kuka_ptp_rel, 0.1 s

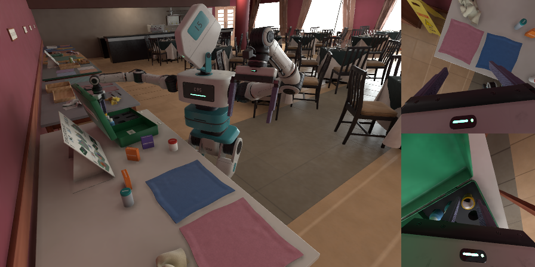R joints 73 99 -74 57 92 -91 18, 238 -763 886, 0 0 -100, -86 -52 0, 49. L joints 129 57 -87 78 -83 113 -157, 486 400 1188, 31 0 -95, 0 -100 0, 128. Torso joints 300. Base. Camera 1168 597 1500, -76 -44 -48, -48 87 -3

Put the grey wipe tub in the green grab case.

R: PTP_REL {A1 0.64, A2 0.15, A3 3.04, A4 0.65, A5 -1.95, A6 -3.08, A7 -0.09}
